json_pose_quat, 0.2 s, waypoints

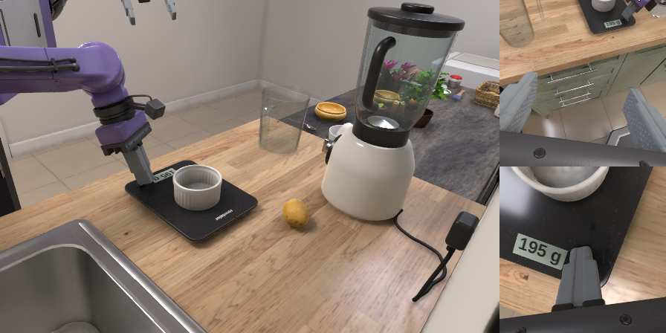R 468 -355 40, 32 -9 -94, -27 -96 0, 0. L 428 46 270, 36 -67 -65, -92 -36 -13, 94. Camera 602 -951 429, 10 85 -51, 99 -6 9
{"right": {"position": [0.468, -0.355, 0.040], "rotation": [0.023, 0.977, -0.132, 0.167], "gripper": 0.000}, "left": {"position": [0.428, 0.046, 0.270], "rotation": [0.184, 0.733, -0.535, 0.377], "gripper": 0.094}}

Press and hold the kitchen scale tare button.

{"right": {"position": [0.468, -0.355, 0.037], "gripper": 0.001}, "left": {"position": [0.428, 0.047, 0.270]}}
